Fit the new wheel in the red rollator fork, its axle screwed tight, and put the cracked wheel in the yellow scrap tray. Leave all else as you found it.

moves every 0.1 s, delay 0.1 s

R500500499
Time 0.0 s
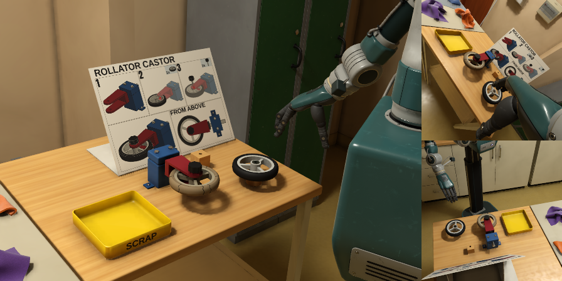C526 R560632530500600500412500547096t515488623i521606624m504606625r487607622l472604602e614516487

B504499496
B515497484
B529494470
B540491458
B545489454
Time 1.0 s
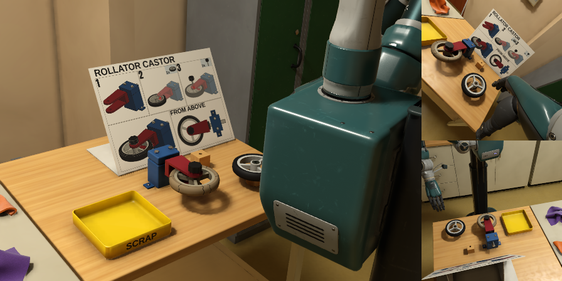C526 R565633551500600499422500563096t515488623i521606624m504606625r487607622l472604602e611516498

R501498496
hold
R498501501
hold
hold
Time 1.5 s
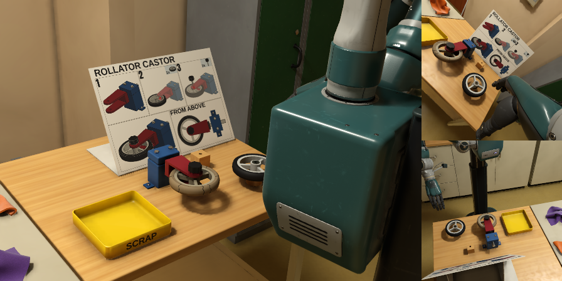C526 R566632550500600500422500562096t515488623i521606624m504606625r487607622l472604602e611516498

hold
hold
hold
Ri501500500r500489501l500498501
Ri502500500m501500500r500458494l502476507
Rm502500500r502436467l506446496
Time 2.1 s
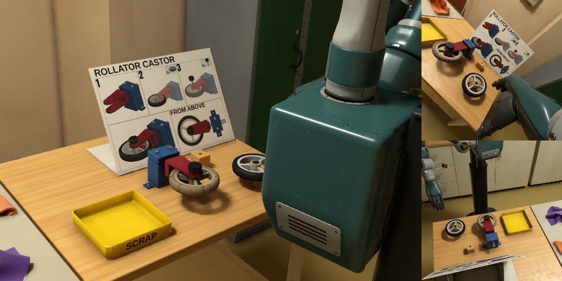C526 R565632550500600500422500563096t515488623i521606624m504606625r487605622l472604602e611516498

Ri502500500r503448447l507438468
Rr502477454l504461454
Rr501497475l502488462
Rr500500493
Ri500498501r500499497
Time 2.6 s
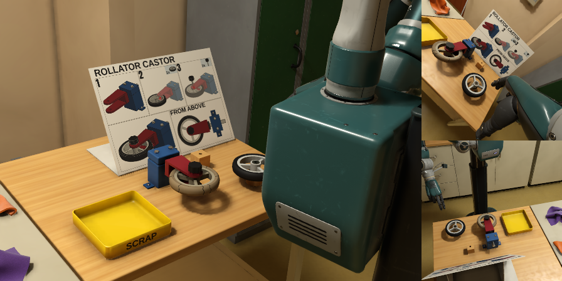C526 R565632550500600500422500563096t515488623i524605624m506606625r490541569l478539565e611516498

R494501497500503500500t500506501i500491501m500494500l500500498
R485504494500507500500t500511501i500486501m500488500r500500499e551534504
R476505490500510500500t500512501i500488500m500488500
R468505487500514500500t500513500i500490499m500488500
R460505487500517499500t500513500i500490500m500488500
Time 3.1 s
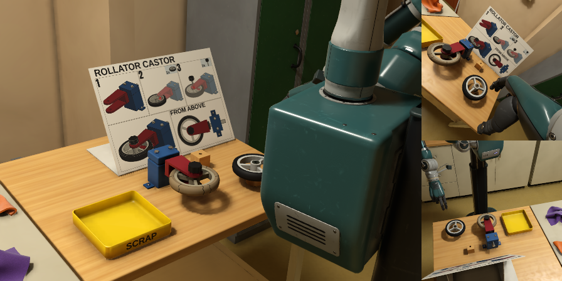C526 R560634548500600499428500569081t515498624i524592626m506596625r490540566l478539560e629530499

R457505487501518499500t500511500i500495500m500489500
R458506486501519499500t500506500i500495500m500495500
R462506485501519500500t500501500i500499500m501500500
R468506487501516500500t501512499i499493500m500495499r500500498l501500498
R473506489500514500500t500501500i500499500m500498500r500501500l501500500
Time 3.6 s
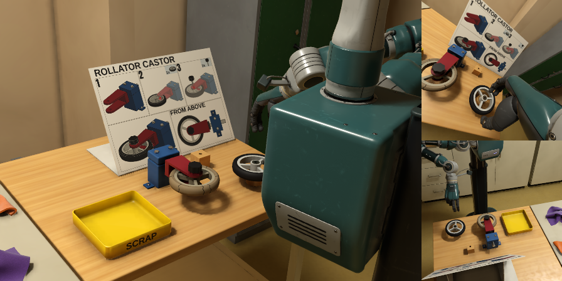C526 R538636542500600500454500589057t515511624i524583625m506584625r490540566l478539560e631566523

R475506490500513499500t500510499i500494499m500494499r500500499l501500499e459592522
R474506490500512499500t499495500i500502500m500501500r500500501l500500501e452572515
R473504490500511499500i500502500e450550511
R474504490500510499500m500502501e451534508
R474503490501510499500e453523506
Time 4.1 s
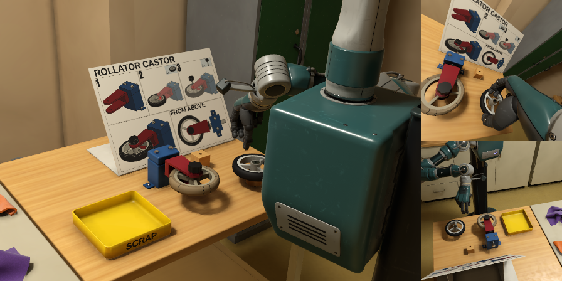C526 R524639538499600499476500597051t515515624i523580625m506581625r490540566l479539560e609609536

R474503490500511499500e456502509
R473503490500511499500e460477514
R473504490500512500500e460464516
R473504490500512500500e459463512
R473504490500512500500e458469506
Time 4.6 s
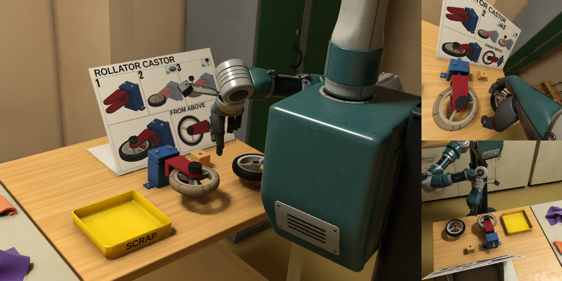C526 R509641534500600500497500600054t514512624i523581625m506581626r490540566l479539560e584606543

R474509490500512500500e461482501
R476518491500511500500e465497497
R484523494500508500500e478502497
R494523497e491499499
R500515498e499497500
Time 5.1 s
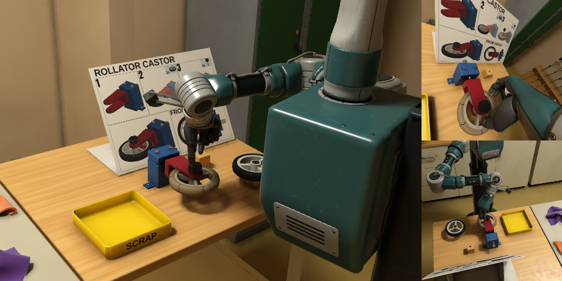C526 R497648531500600500517500599054t514512624i523581625m506581626r490540566l479539560e565599544

hold
R501500498
hold
hold
hold
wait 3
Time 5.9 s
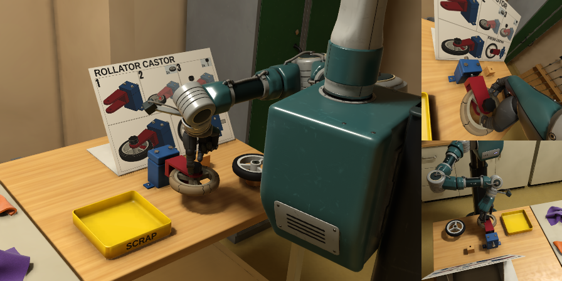C526 R497652530500600500517500598054t514512624i523581625m506581626r490540566l479539560e565598544

R500499498
R500499497
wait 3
R502502499t501505500i500496500m500496499
R503504499t501511500i500491500m500490499e503496501
R503505498500499500500t500513500i500488500m500488500e502496501
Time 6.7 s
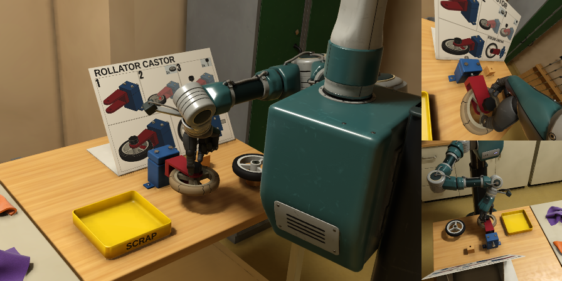C526 R497653530500600500517500598050t515514624i523579625m506579625r490540566l479539560e565598544

R502504498t500511500i500488500m500489500
R502503498501499500500t500503500i500496500m500497500
Rt501510498i499495499m500496498r500500499l500500499
R501500498500499500500t503528490i498486496m500488495r500500497l500500497
R500500498500496500500t506544477i497476491m499479490l501500497
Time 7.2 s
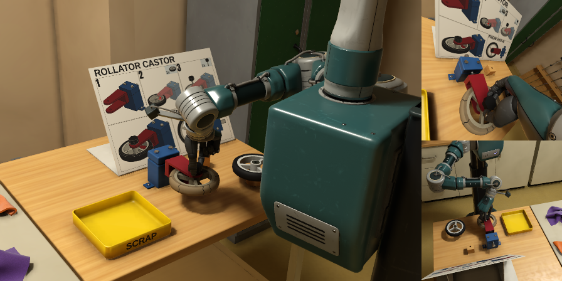C526 R498655530500600500516500599028t515526624i524570625m506569624r490540566l478539559e565597544

R500500498500478500500t506544476i497475490m499478490r500500497
R500500499500457500500t505540480i497475491m499478491r500500497l501501497
R500499499500447500500t502534485i498477493m500481493e553485505
R499499498500445500500t498539481i498474491m501482492r500500497e556485501
R498499497499444500500t494541479i497473490m501483492r500500497l500500498e556487497
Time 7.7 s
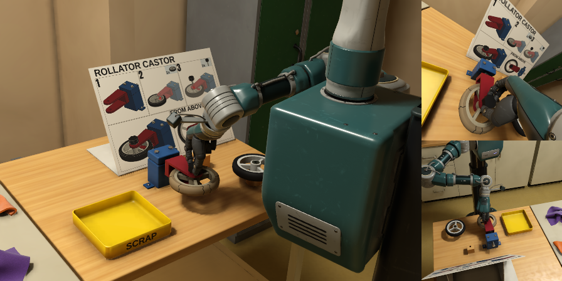C526 R499655530501600500457500590022t524529623i524569625m504564624r490540561l479540555e579594545

R498500496499445501500t493539481i496475491m501484493l500500498e550489494
R499500496500451501500t496535484i496478493m500483493r500501497l500500498
R500500497500457501500t500533485i497480493m500483493l500501498
R500501498499460500500t502530488i498482495m500484494
R501501498499462500500t504529489i498485495r499501499
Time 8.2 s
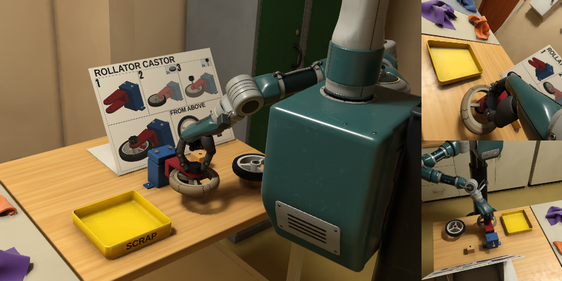C526 R498655530501600500402501522024t512528623i524567625m505568625r490541557l479541552e599588543

R501501498500464500500t505528490i498486496l500501499
R501501498500465500500t505527490i497487496m500486495r500502499
R501501498500464500500t505526491
R500501498499462500500i497488496e483500504
R500501497499459499500t505528490i497486496e476500505
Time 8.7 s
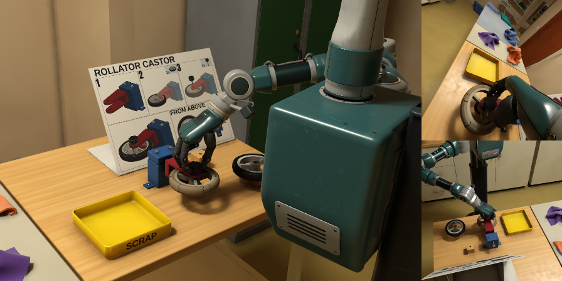C526 R498655530500600501409500458024t513528623i524567625m505567625r490543556l478542551e599587543

R501501497500453499500t505529489i498486495m501486494e468504505
R501501497500448499500t505531488i498485495m501485494e461508504
R501501497500445499500t505532487i498484495e453507503
R501501496500444499500e451505500
R502501496500444499500e450504497
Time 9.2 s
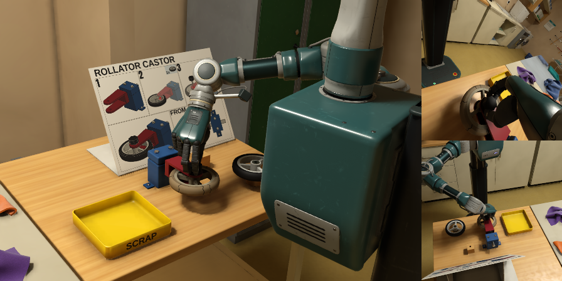C526 R498655530499600501477500403024t514527624i525566625m506567624r490543556l478542551e581589546

R502501496500444499500e451500495
R502501496500445498500t505531488i497486495m499486495e455500492
R502501497501445498500e459500491
R502501497501444499500t504530489i497488496m499488496e465497491
R502501497501444499500e469492491
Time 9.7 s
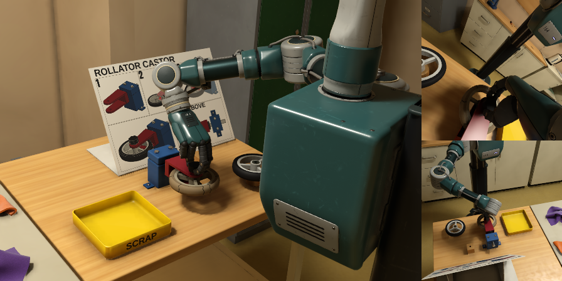C526 R498654530499600500569501428024t516526624i525566625m506565624r490543556l478542551e558589544

R502501498501445498500t501529489m500490496e474483492
R502501498501448498500e479476492
R502501498501458499500e486481494
R502501498501470499500t500531488i497486496
R502501498501484499500
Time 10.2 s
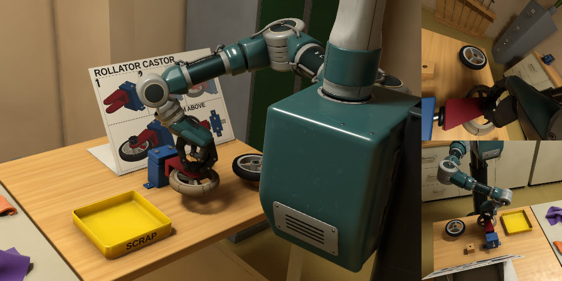C526 R498654530499600499600501507024t517526624i524566625m505565624r490543556l478542551e547580541

Rt500532487i498485495m501489495
hold
hold
Rt499521493i498490497m500492497
R502501498501501500500t500505499i499498500m499498500
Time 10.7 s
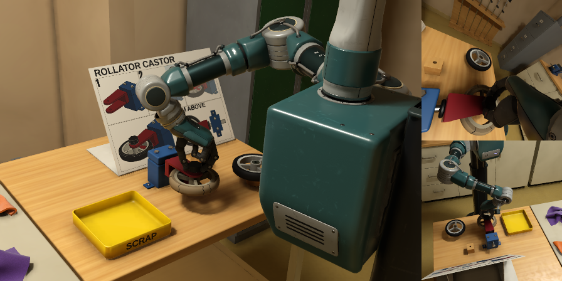C526 R498654530500600499599500516024t517527624i525566625m506565624r490543556l478542551e546579540

Rt500499500i499501500m499500500
R502501498501505499500t500499500i499502500m500502500
R501501499501524499500t500499500i499502500m500503500
R500500499501544500500t500500499i500503500m500503500e507509503
R501500500500555500500t500495499i500507500m500507500r500499502l500499501e512509505
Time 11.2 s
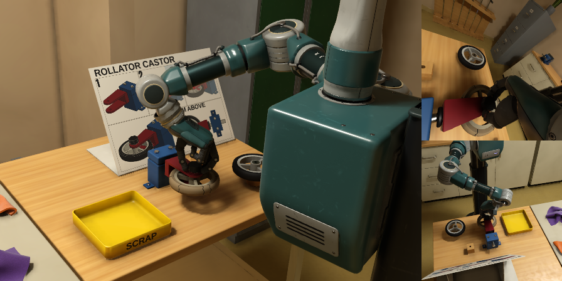C526 R498655529500600500600500492031t517522624i524569625m506567624r490543556l478542551e546580541

R501499500500557500500t499492500i500509500m500509501r500497503l501497503e519508508
R501498500501557500500t498492500i500506500r500498506l500499504e527508510
R501498500501558500500t498496501i500503500r500499504l500499503e533505510
R501501500500558500500t499500500m501502500r500500503l500501504e540505510
R500499500500557501500r500500502l501499504e545502509
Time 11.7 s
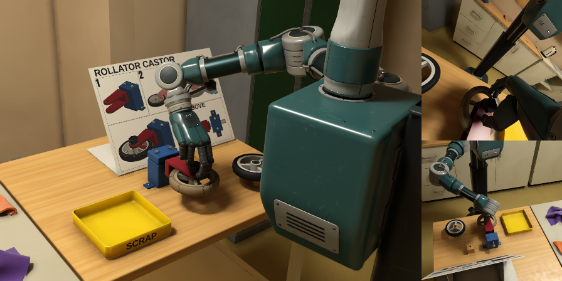C526 R498655530500600500544500410048t515514624i524577625m506577625r490540561l478540555e558584544

R501499499500557500500r500500502l501499504e550501507
R501498499500558500500t500501500r500500502e552499504
R501499498500558500500r500500502
R501499498501556501500r500500502
R501499499501550501500
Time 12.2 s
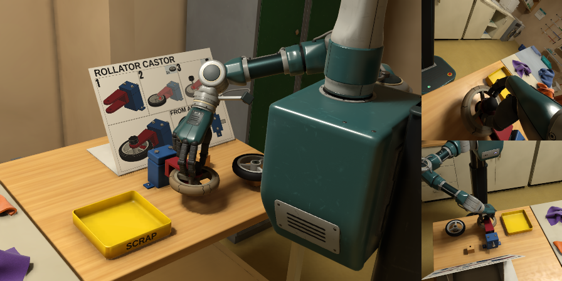C526 R498655530501600500444501417047t515516624i524577625m507578625r490540564l479539559e583583546

R500499499500543501500
R500499499500538501500
R500499498500534501500e512483496
R500499498500532500500e505479498
R500498498500530500500e504488498
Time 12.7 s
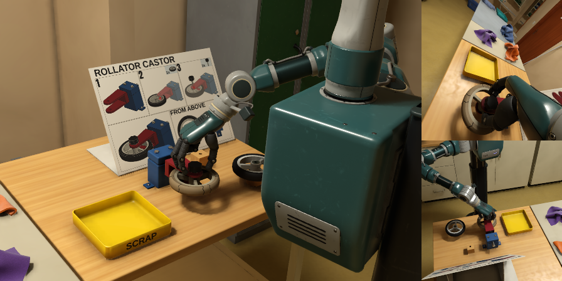C526 R498655530500600500403500476047t515516624i524577625m507578625r490540565l479539559e597579543

R501499497500530500500
R501500498501532500500
R500498499501534500500
R499499499500536500500
R499499498500542500500
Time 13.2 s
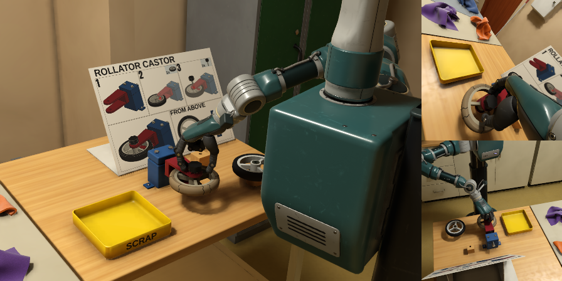C526 R499655530501600500406501533047t515516624i524577625m507578625r490540565l479539559e597578543

R499500498501548500500e464502506
R499500498501553500500e450500505
R499500499501555500500e444502502
R499500499500557500500e443505498
R500500499500557499500e447508495
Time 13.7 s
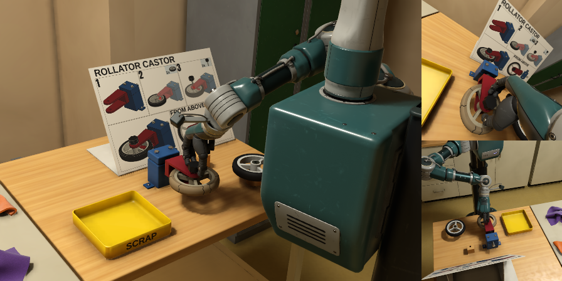C526 R498655530499600500469500595047t515516624i524578625m507578625r490540565l479539559e577580546

R500499499500557499500e451510492
R501500498500557499500
R501500498500549498500
R501500498500538498500
R501499499500523499500
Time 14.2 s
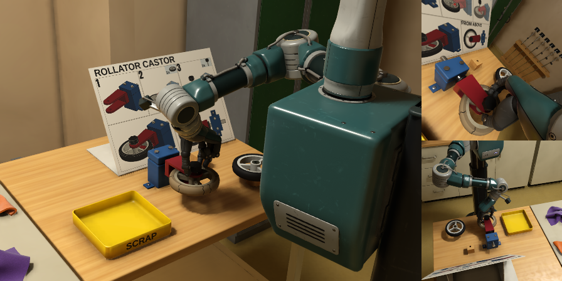C526 R498655530500600500560500580047t515516624i524578625m507578625r490540565l479539559e555586543

hold
hold
R500499498
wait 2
R499499499i500499500m500499500
R499499499500500501500t500506500i500494500m500493500e499493500
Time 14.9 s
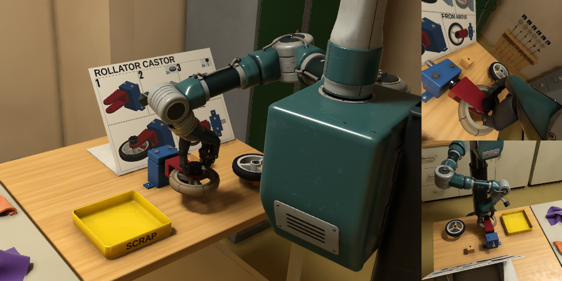C526 R498654530500600500571500571047t515516624i524577625m507578625r490540565l479539559e552588543

R499499498500499501500t500511500i500488500m500488500e499492500
Rt500511500i500489500m500489500e500498500
R501499498t500508500i500495500m500495500
R501499498500496500500t500498500i499499500m499499499
R501499498500476500500t501518495i498490497m499490496r500500499l500500499
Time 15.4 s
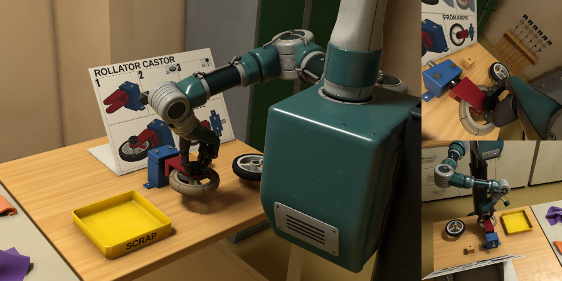C526 R498654530500600500570500572029t515524625i524568626m507568626r490540565l479539559e552586543

R500499498500456500500t504537484i497480493m499480491r500500497l500500498e521490506
R500499498500446500500t506549473i497472488m499475487l501500497e531486508
R500499498501443500500t506547474m499476488r500500497e540488508
R499499498501443500500t506547474i495471489m498475488r500500497l501501497e549490508
R498499499500443500500t508543477i492474490m498477490e556493505
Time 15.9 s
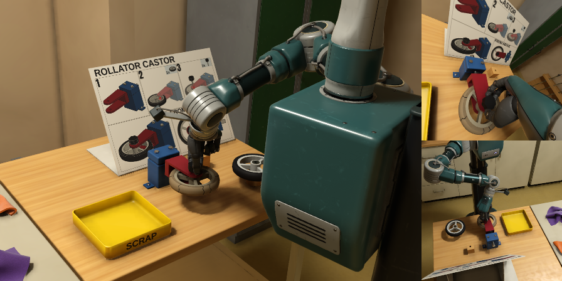C526 R499654530500600500492500600022t512529623i529566625m507565624r491540562l480539556e565581545

R498499498499443500500t509538482i491478492m497480491r499500497l500500498e560495501
R499499496500444501500t511531487i492483494m497483493r499500497l500500498e559498497
R500499497500448501500t511524492i493486495m503489496l500500498e550499495
R499499496499453500500t509516496i496489497m501493498r500501497l500501498e536498495
R499500495499458500500t505507499i497492498m501498499l500501498e521495495
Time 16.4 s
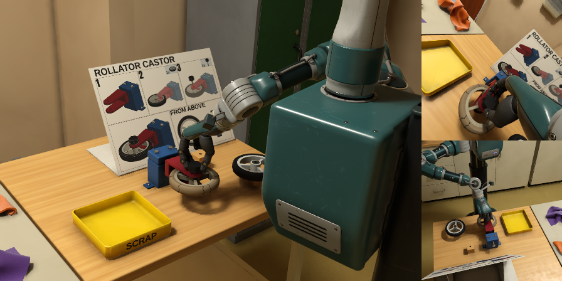C526 R498654531501600501412500548023t515528623i525569626m505564625r490540558l479540553e592578544

R499500494499464501500t503507499r500501498l500501498e513494497
R500500494499469500500i498491498m502498499r500501499
R501500494499471500500t504515496i499489497m501494498r500502500l500501500
R501500495499471500500t504526491i498484495m500488495e499504500
R501500497499471500500t505536485i498480493m500483493e497509501
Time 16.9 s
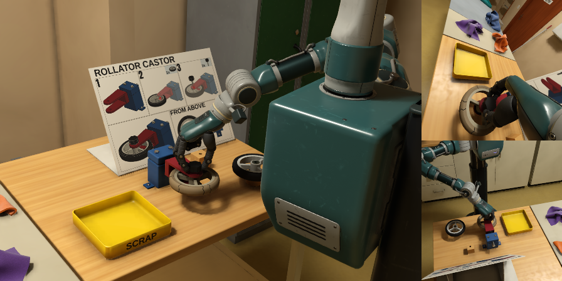C526 R498654530500600501401500488026t516525624i523566625m506566625r490542556l478541551e597575543

R501500497499471499500t505537484m500482492
R501500497499470499500t504538484i497478493m500481492
R501500497499464499500t504537484i497479493
R501500497499456499500t503534486i497481493m499483493
R501500497500450499500t502527490i498484495m499486495r499501499e462506504
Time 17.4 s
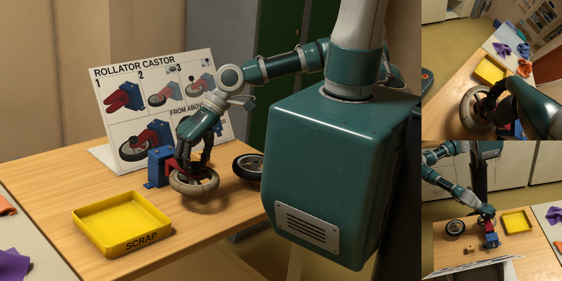C526 R498654530500600501425500434024t517526624i524566625m506566625r490543556l478542551e592579544

R501500497500446500500t501521494i498488497m500490497l500500499e454504503
R501500497500444500500t501517495i499490497m501492497e449504500
R501501497500443499500t500514497i499492498m501494498e448505497
R501501498501443499500t500512497i499494498m500496498e449503493
R500501498501443499500t500515497m500496499e452500491
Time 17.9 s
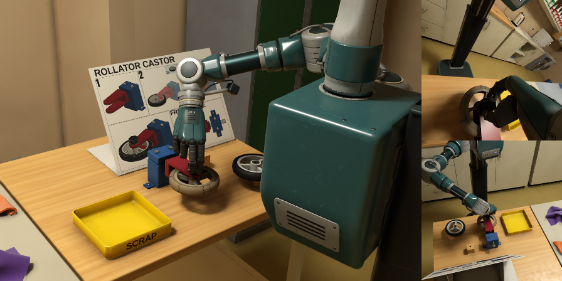C526 R498654530499600500515500401026t516524625i523565625m506565625r489543556l478542550e570582546

R500501498501443499500t500522494i499491498m500493498r500500501l501500501e457499490
R500501498501443499500t501532489i498486496m500488496e463495489
R500501498501443500500t501534487i498484495m500486495e470494490
R500500498501443500500t500531489i498485495m500487495e477493491
R500500498501448499500t500529490i498486495m500489495r500500499e484492493
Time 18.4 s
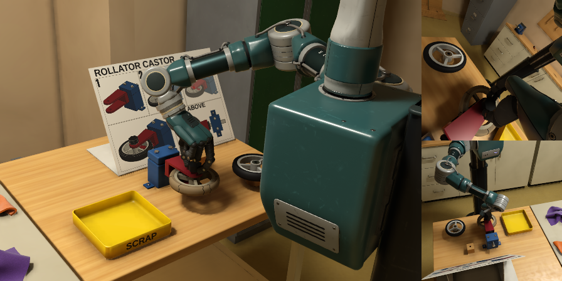C526 R498654530499600499593501463025t517525624i524565625m507565625r490543557l478542551e550580542

R500500498501459499500t499526492i498487496m499490496e492494496
R499500498501472500500t498522493i498489497m499492497l500500499e496495498
Rt497518495i498490498m499493498
Rt497516496i498491498m500494498
Rt497515496i498491497
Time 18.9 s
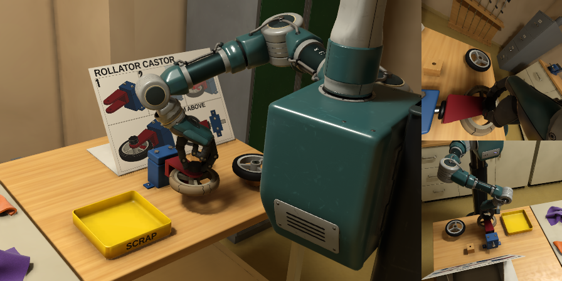C526 R498654530500600500599500515026t517525624i524566626m506565626r490543556l478542551e545577540

Rt497514496
Rt498508498i499495499m500497499
R500501497t500501500i500499500m500499500
Rt500499500i500501500m500501500
Rt500499500i500501500m500502500
R499500498500511501500t500498500i500502500m500502500
R499500499500533501500t500498500i500502500m500503500
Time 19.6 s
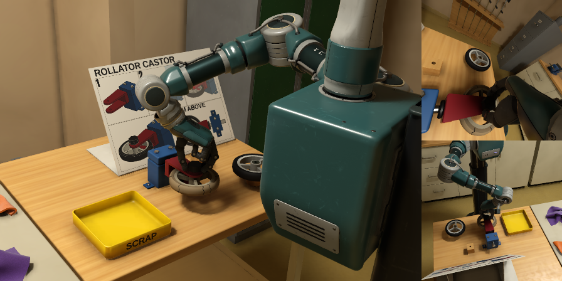C526 R498654530500600500599500514030t517523624i524569626m506567626r490543556l478542550e545577540

R500500500501550501500t499493500i499508500m500508500r500499502l500499501e508509504
R501501500500556500500t499493500i499510499m500510500r500498506l501498505e515507506
R500500499500557500500t498495500i499507499r500499504l501499504e522507508
R500499499500557500500r500497505l501499506e530508510
R501499499500557501500i500499500m500501499r500498504e537507511
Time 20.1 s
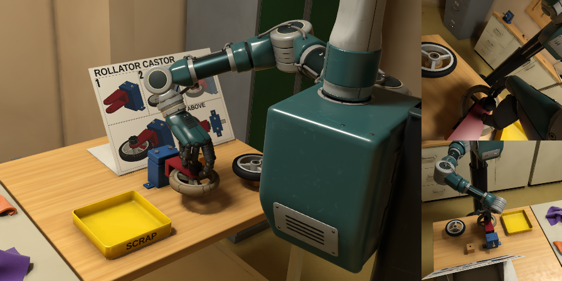C526 R497655530500600500571500429047t516516625i523579625m506578626r490541560l478540555e551581542

R501499500500557501500l500499504e543503510
R501500499500557501500e546502508
R500499499500557501500r500500502e551499505
R501499499500557501500e552498503
R501499499500557501500r500501501e550497499
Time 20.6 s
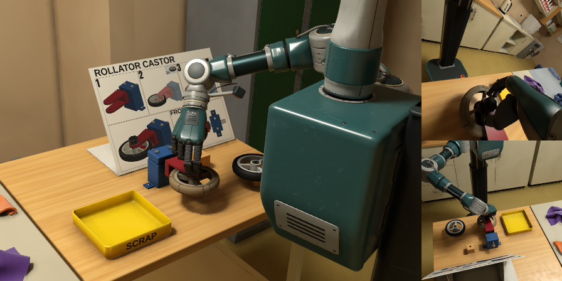C526 R498655530501600500474500403047t515516625i523578625m506578625r490539565l478539559e574582546

R500498498500554501500r500501501e544494497
R500500497500546501500e533492495
R500499498501539501500e523488496
R500499498501536501500e517489496
R500498498500533501500e513493497
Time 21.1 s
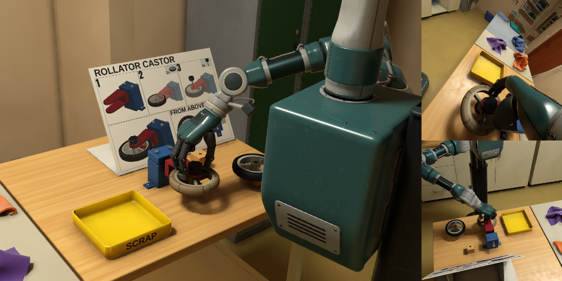C526 R498654530501600500410501457047t515516625i523578625m506578625r490540566l478539559e593578544

R501500497500531500500e513504498
R500500497500530500500e510512499
R500500498500531500500e506516499
R500500499500535500500e500514500
R500499499501538500500
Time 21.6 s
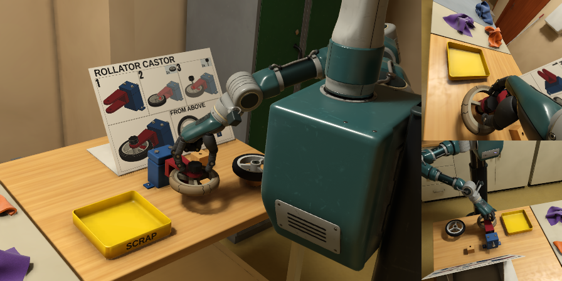C526 R498655530501600500401501513047t515516625i523578625m506578625r490540566l478539559e598580543

R499498498501541501500
R498499498501547501500
R499500499500551500500e457504506
R499500499500554500500e447503504
R500499499501557499500e443506501
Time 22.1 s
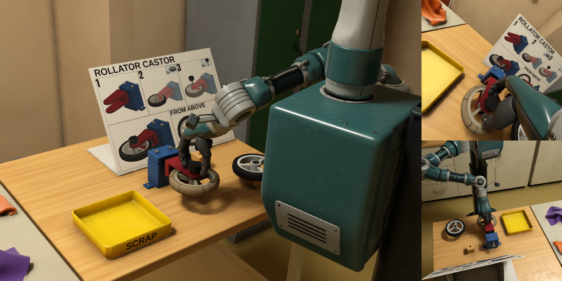C526 R498654530499600499443500582047t515516625i523578625m506578625r490540566l478539559e587584545

R501500499500558499500e444511496
R501499499500557499500e450511493
R501500498500557498500e452500491
R501501497500553498500e458487491
R500499498500542499500
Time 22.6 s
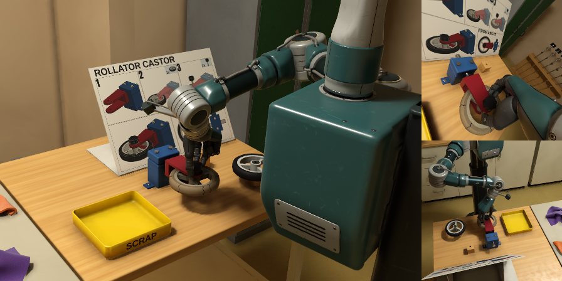C526 R498655530499600500542501591047t515516625i523578625m506578625r490540566l478539559e560587544

R501498498500529499500
R502499499500514499500
R501499499500504499500
hold
hold
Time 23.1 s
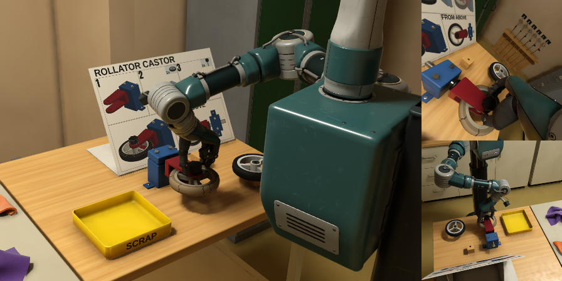C526 R498654530500600501571500570047t515516625i523578625m506578625r490540566l478539559e552586543

hold
hold
R500500498t500505500i500496500m500496500
R500499498t500510500i500490500m500490500
R499499497500499500500t500512500i500488500m500489500
Rt500505499i500498500m500498500e492466495
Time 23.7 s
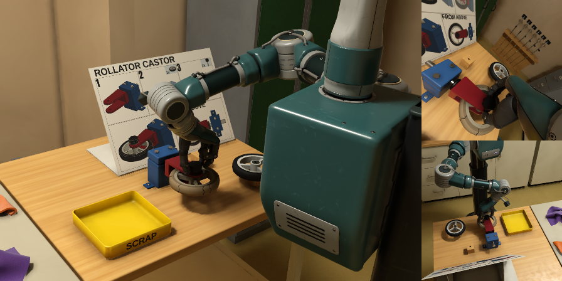C526 R498654530500600500571500571035t515522625i524571625m506572625r490540566l478539559e552586542

R500499498t502520494i499491497m500492497r500500498l501500499
R501500498500495500500t504537483i498480493m499483492r500500497l501500497
R501500499500476500500t506547474i497473490m499476489
R501499500500456500500t505543477i497475491m499480491r500500497e513456502
R501499500500446500500t505537483i496477493m500482493r500500497l501501498e524459505
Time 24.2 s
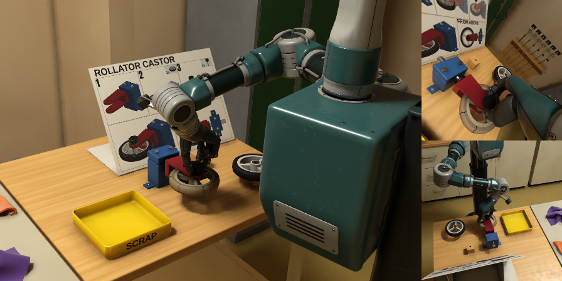C526 R498654529500600500552500586024t515529623i525569625m506567624r490540563l479539557e553585543

R500499500500444500500t505537482i496477492l501501498e539482508
R500499500499443500500t506539481i496476492m500481492r500500497l500500498e551495509
R499499499500443500500t506540480l500500498
R499499498500443501500t506537483i496478493m499482493r500501497l500500498
R499499498500444501500t506534485i496480493m499484493r500501497l500501498
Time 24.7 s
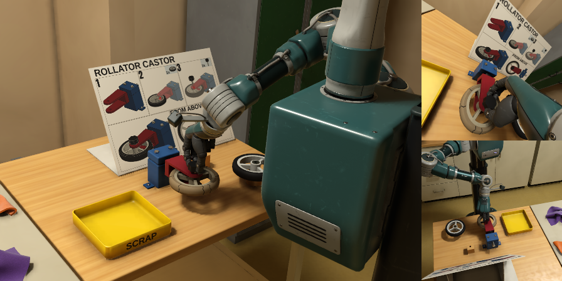C526 R498654530501600500453501588024t514529623i525568625m506567624r490540559l479540553e573573545

R499499497500448501500t506532487i497481494m500485494
R499500497500453500500t505529488i497482494m501486495r500501498l500501499e533494495
R499500496500459500500t505528489m501487495l500501499e517487495
R499500496500467501500i497483495r500501499e508487497
R499499495499473501500r500502499e502488498
